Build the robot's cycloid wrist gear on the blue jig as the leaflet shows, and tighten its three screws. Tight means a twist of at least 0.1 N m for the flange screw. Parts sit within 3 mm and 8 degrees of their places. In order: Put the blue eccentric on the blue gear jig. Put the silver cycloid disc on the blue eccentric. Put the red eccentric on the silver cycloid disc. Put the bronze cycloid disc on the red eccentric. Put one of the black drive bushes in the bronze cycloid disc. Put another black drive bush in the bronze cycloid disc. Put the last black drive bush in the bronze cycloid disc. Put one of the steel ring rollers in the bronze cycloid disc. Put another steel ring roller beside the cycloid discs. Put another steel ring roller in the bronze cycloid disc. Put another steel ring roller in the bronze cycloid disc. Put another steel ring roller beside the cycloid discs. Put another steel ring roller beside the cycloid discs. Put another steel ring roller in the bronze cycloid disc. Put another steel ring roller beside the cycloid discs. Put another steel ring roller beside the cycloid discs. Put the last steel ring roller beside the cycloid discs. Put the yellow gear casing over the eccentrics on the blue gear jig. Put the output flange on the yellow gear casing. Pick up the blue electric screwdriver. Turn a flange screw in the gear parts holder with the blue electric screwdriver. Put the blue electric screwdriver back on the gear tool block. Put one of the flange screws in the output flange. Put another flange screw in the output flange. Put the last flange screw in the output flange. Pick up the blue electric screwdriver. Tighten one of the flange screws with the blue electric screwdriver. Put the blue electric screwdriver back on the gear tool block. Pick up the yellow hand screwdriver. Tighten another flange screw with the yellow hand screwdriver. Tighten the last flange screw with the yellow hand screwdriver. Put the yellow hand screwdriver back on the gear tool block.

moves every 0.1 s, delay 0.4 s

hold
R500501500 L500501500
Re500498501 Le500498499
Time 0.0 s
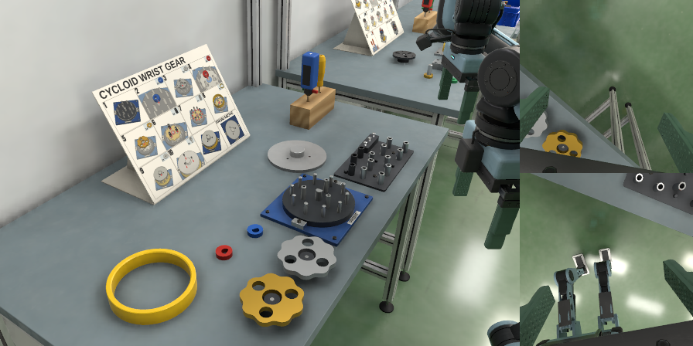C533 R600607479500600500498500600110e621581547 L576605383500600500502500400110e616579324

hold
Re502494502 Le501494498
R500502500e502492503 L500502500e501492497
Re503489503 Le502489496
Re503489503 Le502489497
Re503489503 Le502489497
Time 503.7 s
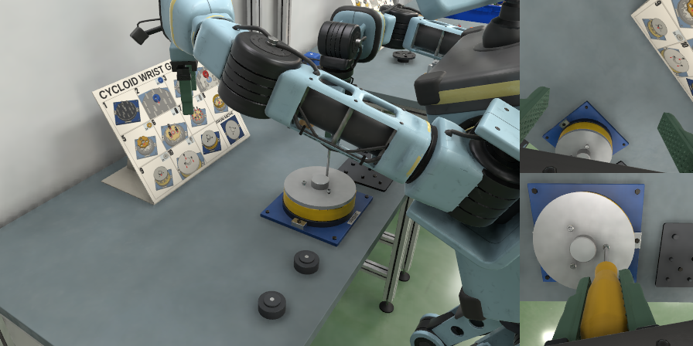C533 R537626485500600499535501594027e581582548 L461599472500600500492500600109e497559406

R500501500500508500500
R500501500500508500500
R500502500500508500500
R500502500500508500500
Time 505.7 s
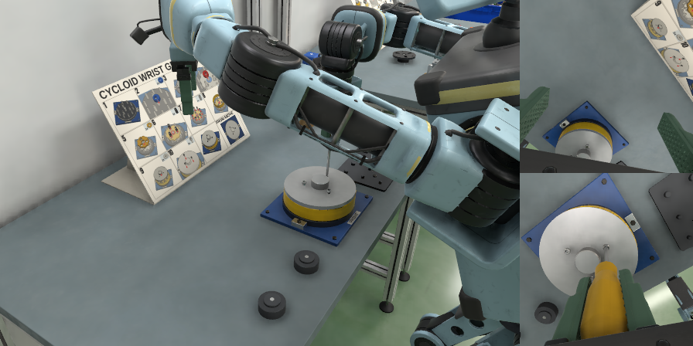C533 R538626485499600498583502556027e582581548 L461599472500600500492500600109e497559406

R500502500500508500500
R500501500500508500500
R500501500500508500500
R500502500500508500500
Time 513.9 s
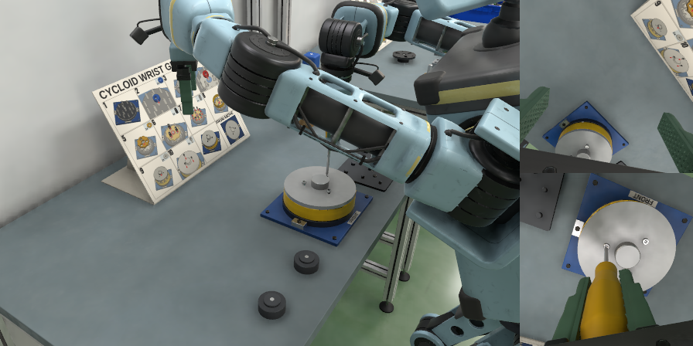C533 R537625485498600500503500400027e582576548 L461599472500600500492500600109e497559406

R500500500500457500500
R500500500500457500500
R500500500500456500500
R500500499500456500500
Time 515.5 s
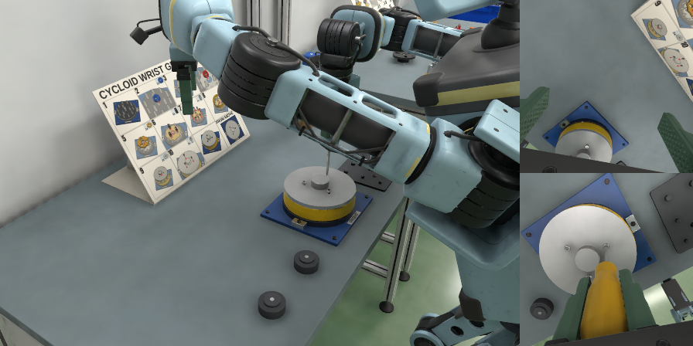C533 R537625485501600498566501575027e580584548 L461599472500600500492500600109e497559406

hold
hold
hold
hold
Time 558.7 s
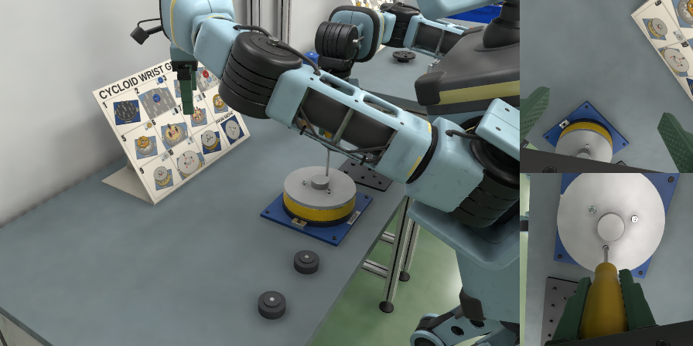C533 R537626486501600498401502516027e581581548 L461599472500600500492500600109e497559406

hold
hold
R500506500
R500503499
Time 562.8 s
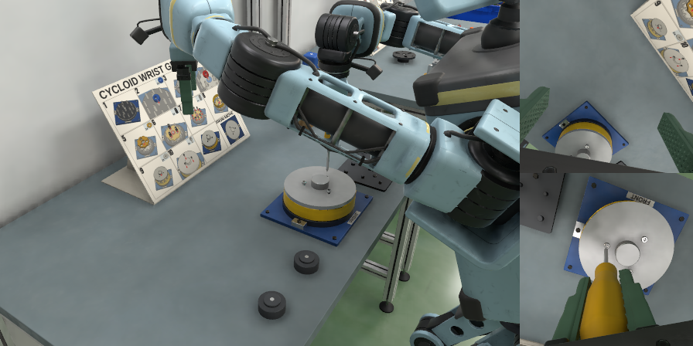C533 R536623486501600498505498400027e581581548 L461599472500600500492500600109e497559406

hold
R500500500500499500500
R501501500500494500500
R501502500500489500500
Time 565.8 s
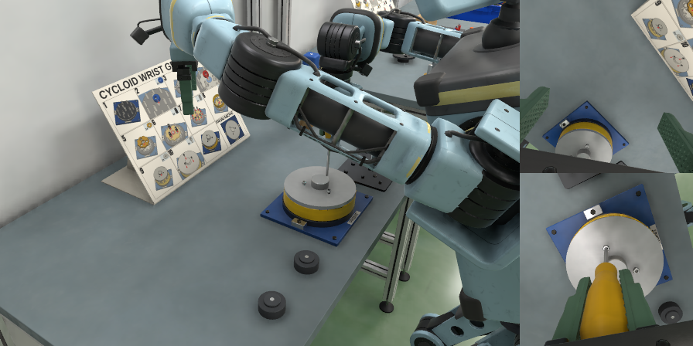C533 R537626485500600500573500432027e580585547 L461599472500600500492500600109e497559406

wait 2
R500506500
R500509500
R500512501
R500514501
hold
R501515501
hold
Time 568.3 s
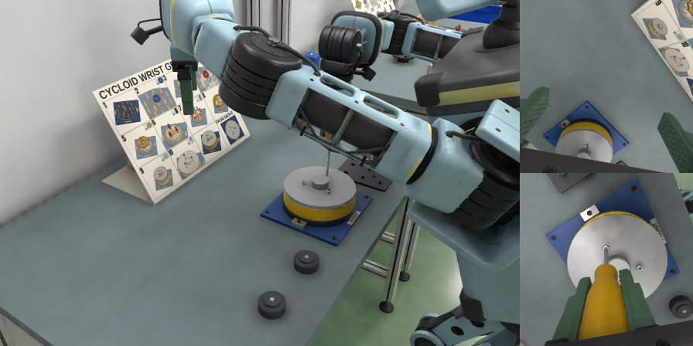C533 R537628484499600500564501423027e580586547 L461599472500600500492500600109e497559406

R501515502499503499500
R500516501500504498500
R500516501500504498500
R501516501500503499500
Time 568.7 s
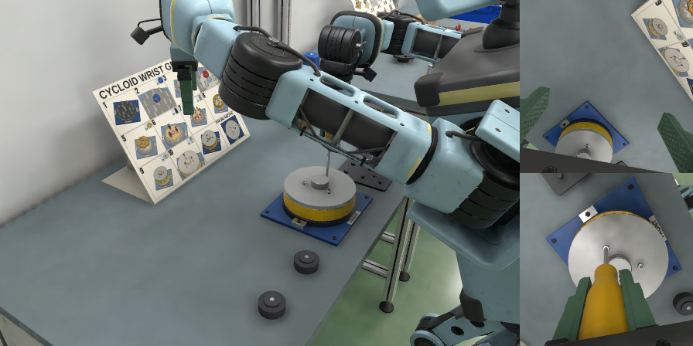C533 R537628484499600500560501420027e580586547 L461599472500600500492500600109e497559406

R501516501500503499500
R501515501500504499500
R500516501500504498500
R500516501500503498500
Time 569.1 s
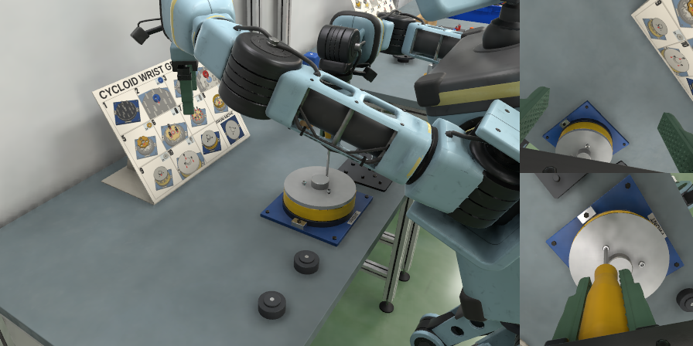C533 R537628485499600500556500417027e580586547 L461599472500600500492500600109e497559406

R501516501500503499500
R501516501500504499500
R501515501500504499500
R501516501500504499500
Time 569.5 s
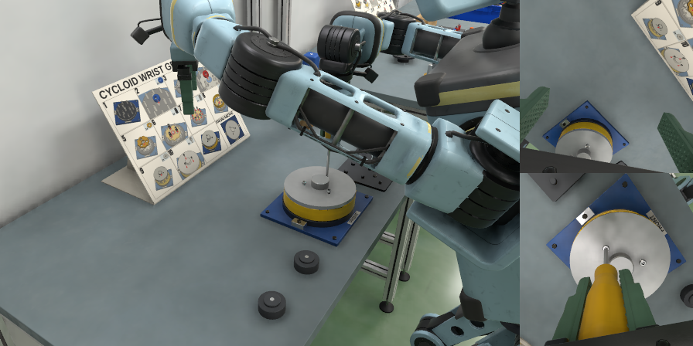C533 R537628485500600500551500414027e580586547 L461599472500600500492500600109e497559406

R501516501500503499500
R500516501500503498500
R500516501500504498500
R499500501500500500500
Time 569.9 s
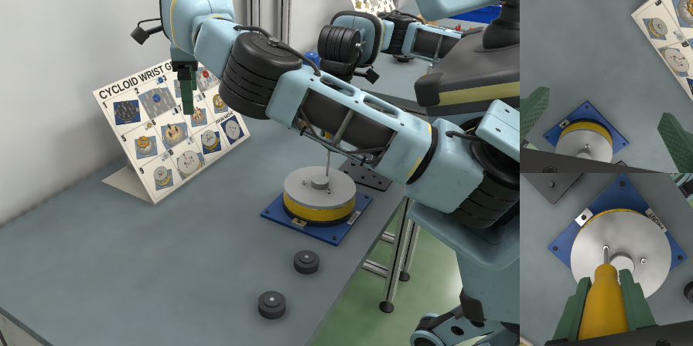C533 R537628485499600500547501411027e580586547 L461599472500600500492500600109e497559406

hold
hold
R500502500
hold
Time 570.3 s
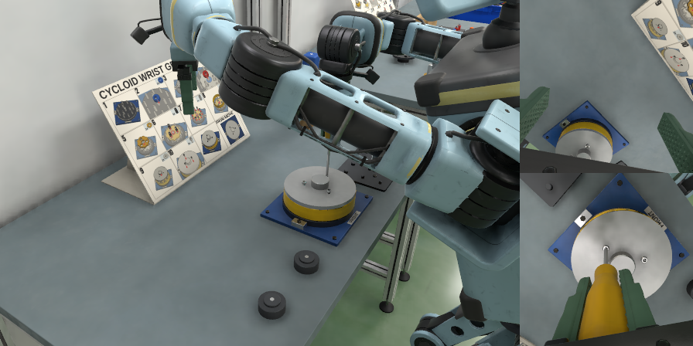C533 R537628485499600500545501411027e580586547 L461599472500600500492500600109e497560406

hold
R499499500
R499495500
R499492501500497500500
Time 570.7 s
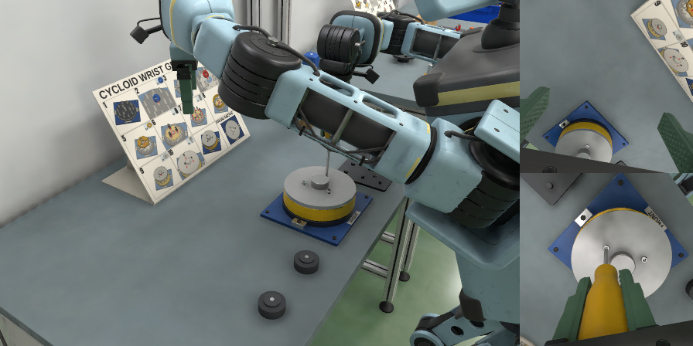C533 R537628485499600500545501411027e580586547 L461598472500600500492500600109e497559406

R500492500500493500500e501491500
R501491500500489500500e502484500
R499490500500485499500
R496491499500484499500
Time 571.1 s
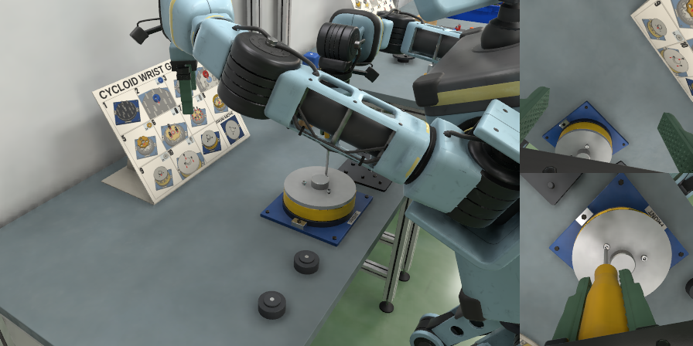C533 R536626485499600500547501412027e580585547 L461599472500600500492500600109e497559406

R493493496500484499500
R491496495500484500500
R489499495500483500500e494497493
R489500495500483500500
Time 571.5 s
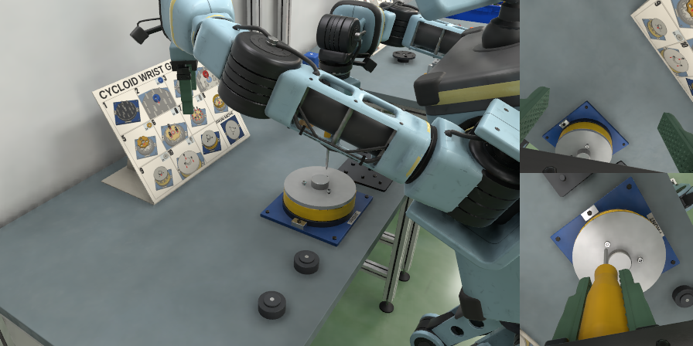C533 R536622485500600500564500423027e580580546 L461599472500600500492500600109e497559406

R489500494500484500500
R490500494500484501500
R490500494500483501500
R489500495499484500500
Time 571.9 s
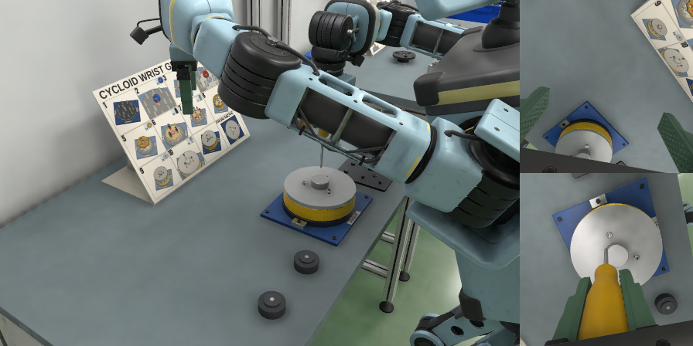C533 R531620482500600501581500441027e577579543 L461599472500600500492500600109e497559406

R489500494500484500500
R490501495500484500500
R491503496500483500500
R494506496500483500500
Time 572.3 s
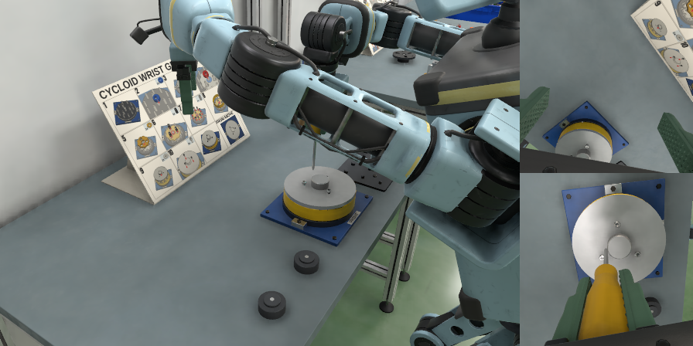C533 R527620480500600500593500463027e574579539 L461599472500600500492500600109e497559406

R497508497500484500500
R498508498500486500500
R499508499500489500500
R500505500500493500500
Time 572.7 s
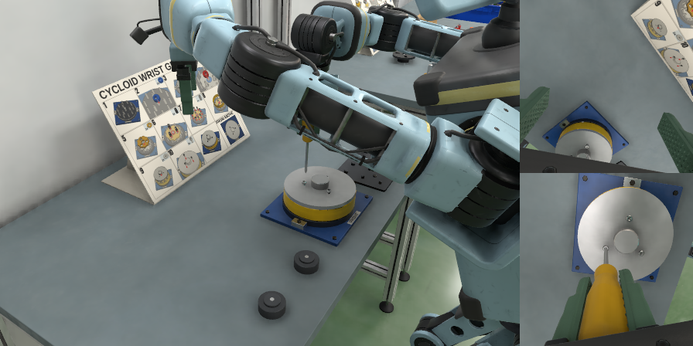C533 R523622478500600500599500487027e571580536 L461599472500600500492500600109e497559406

hold
hold
R500500499
hold
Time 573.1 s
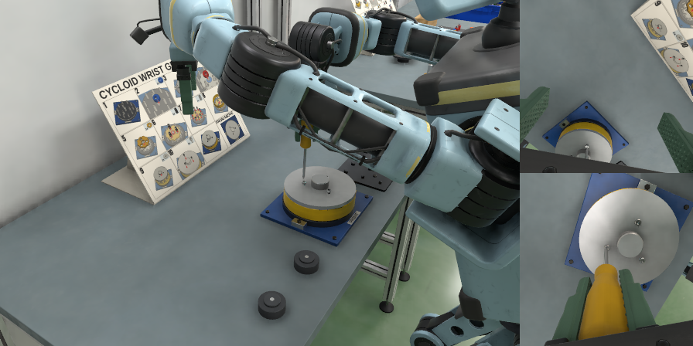C533 R523625477500600500600500504027e571582536 L461599472500600500492500600109e497559406

R501500499
R501500499
hold
hold
R500502500
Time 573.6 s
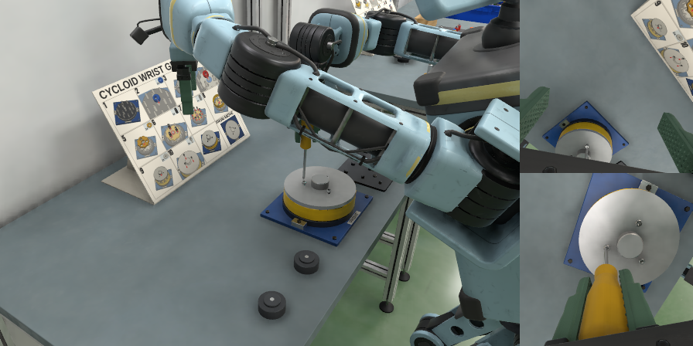C533 R523625477500600500600500504027e571582536 L461599472500600500492500600109e497559406

R500504500
R500506500
R500506500
R500506500
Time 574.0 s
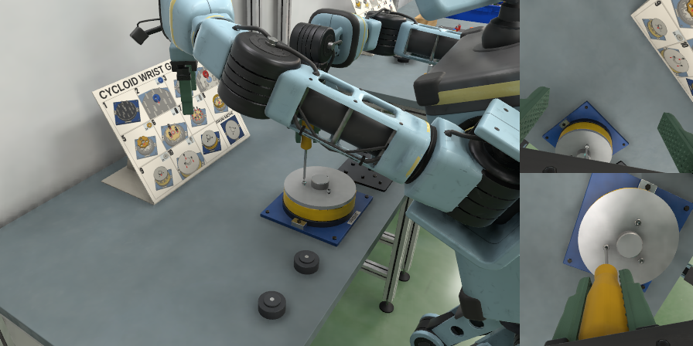C533 R523625477500600500600500504027e571582536 L461599472500600500492500600109e497559406

R500507500
hold
hold
hold
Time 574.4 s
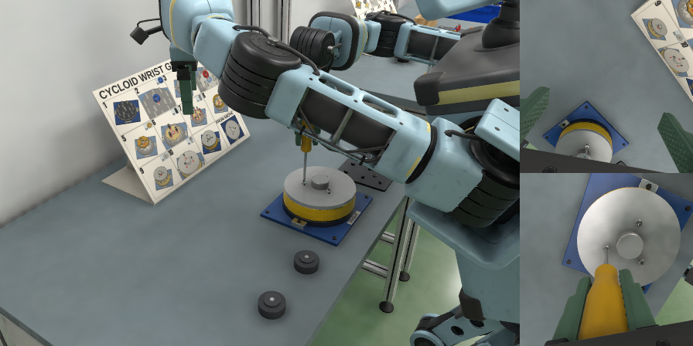C533 R523627477500600500600500504027e571583536 L461599472500600500492500600109e497559406

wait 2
R500507501500503500500
R500506501500508500500
R500506502500512500500
R500506502500516500500
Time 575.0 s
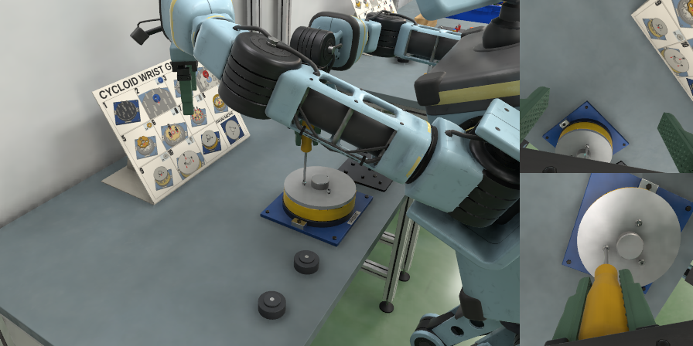C533 R523627477500600500600500504027e571583536 L461599472500600500492500600109e497559406

R499506502500520499500
R499506502500524499500
R500506501501531500500
R500506501501537500500
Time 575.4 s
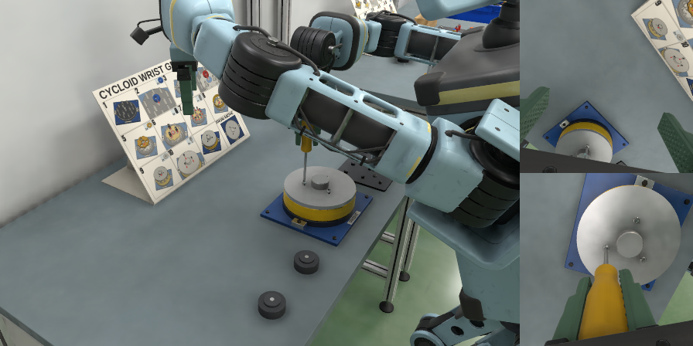C533 R523627477499600500600501491027e571583536 L461599472500600500492500600109e497559406

R500506501501540499500
R500506501501541499500
R500506501501541499500
R500506501500540499500
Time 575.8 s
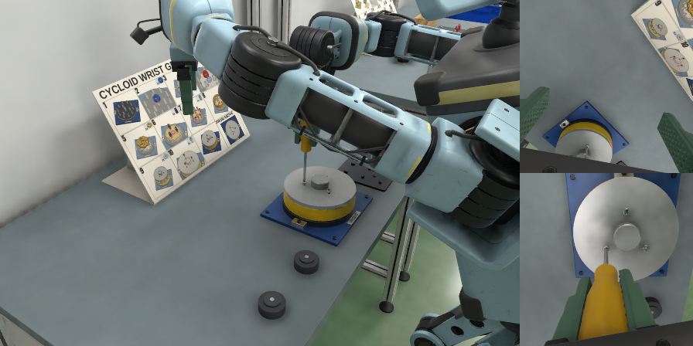C533 R523627477499600500588500453027e571583536 L461599472500600500492500600109e497559406

R502506501500540500500
R502506501500541500500
R501506500500541499500
R500506500500541498500
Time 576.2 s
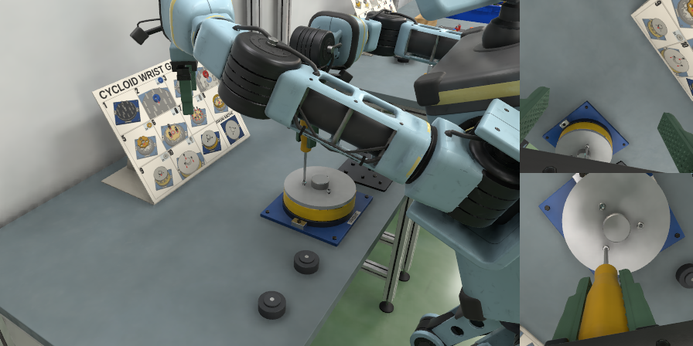C533 R522627477500600500546500411027e571583536 L461599472500600500492500600109e497559406

R500506500500540498500
R501506499500540499500
R502506499500541500500
R500507500499541499500
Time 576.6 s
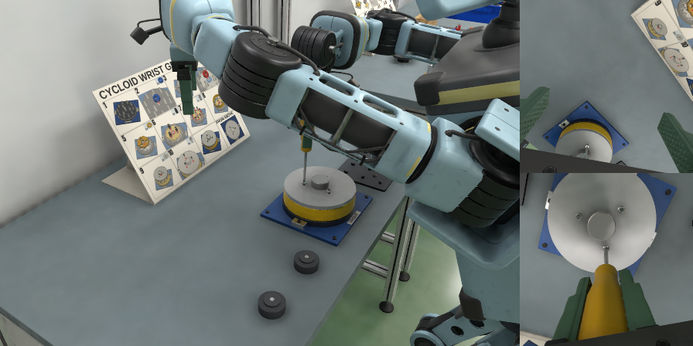C533 R523627477499600500487500401027e571582536 L461599472500600500492500600109e497559406

R500506499499540499500
R500506499499540499500
R501506499499540500500
R500506499499537500500
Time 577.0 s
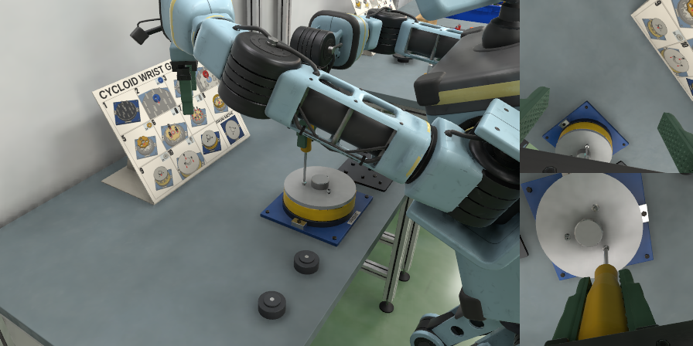C533 R523627477499600501433500425027e571581536 L461599472500600500492500600109e497559406

R500506499499531500500
R500506499499522500500
hold
hold
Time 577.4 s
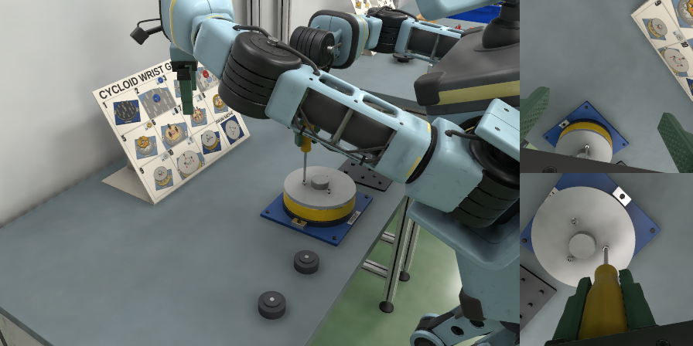C533 R523627478500600501403500475027e571580536 L461599472500600500492500600109e497559406

hold
R500504499
R499501499
R500499500499496500500
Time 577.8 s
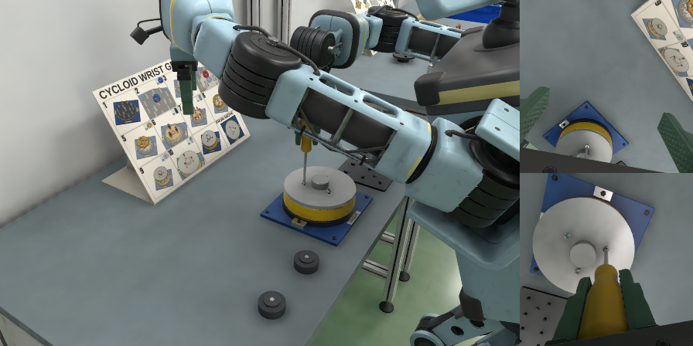C533 R523627478500600501400500500027e571580536 L461599472500600500492500600109e497559406

R500497500499490500500
R500497500499483500500
R500499499500477500500
R500501500500467500500
R499501500500457500500
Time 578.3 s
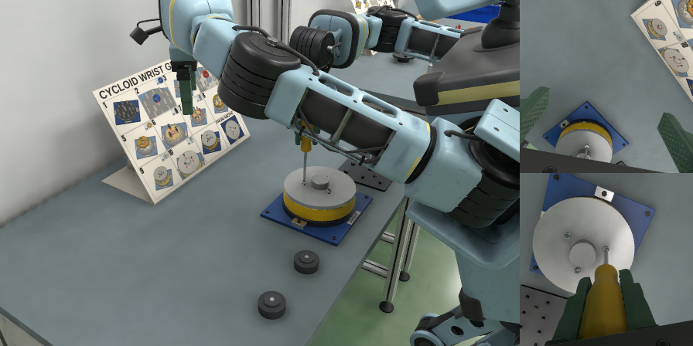C533 R523626478500600500400500493027e572580537 L461599472500600500492500600109e497559406

R499500500500453500500
R499500499500453500500
R500500499500452500500
R500500499500452500500
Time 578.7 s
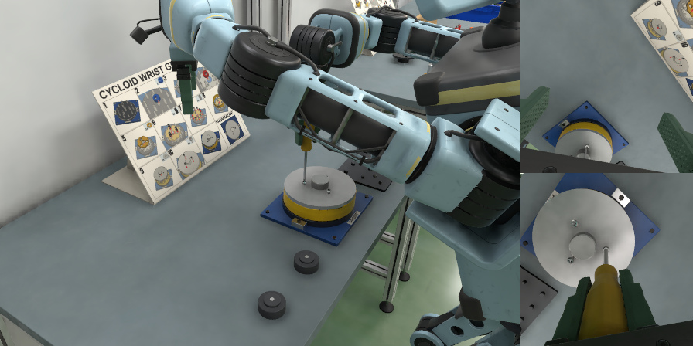C533 R523626477500600500415500447027e572581536 L461599472500600500492500600109e497559406

R500500499500452500500
R500500499500452500500
R500500499500452500500
R500500499500452500500
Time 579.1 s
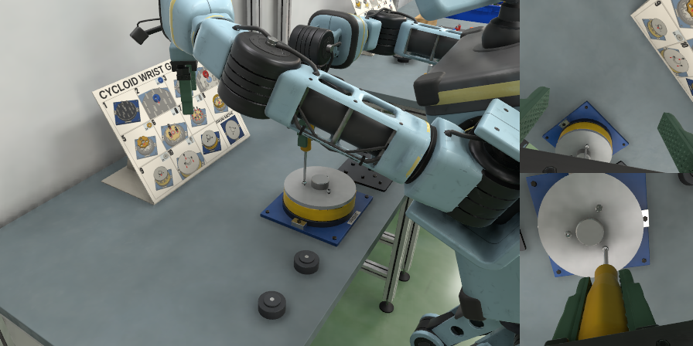C533 R522626477500600500470500405027e571582536 L461599472500600500492500600109e497559406

R501500500500452500500
R501500500500452500500
R501500500500453500500
R501500500500453500500
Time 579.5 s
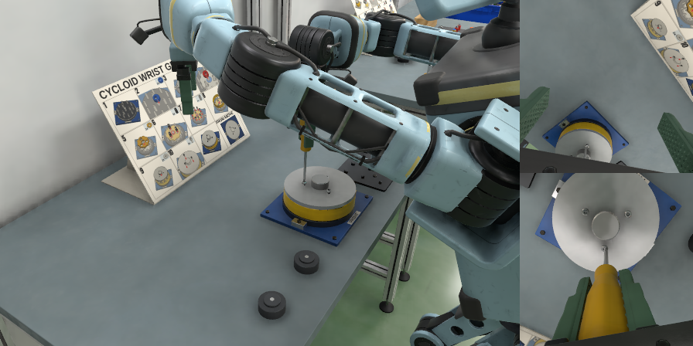C533 R522626477500600500541500409027e571583536 L461599472500600500492500600109e497559406

R500500500500452500500
R500500501500452500500
R501500501500452500500
R501500500500452500500
